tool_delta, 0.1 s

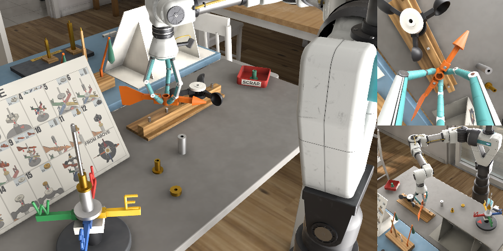R -71 633 1097, 0 100 0, -17 0 -99, 18, tips 0 -19 199, 12 8 198, -10 7 198. Base. Camera 1462, 0 55 83, 100 0 0

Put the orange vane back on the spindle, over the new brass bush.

R500501472500500499485t500514495i491487495m506492497 B500500500
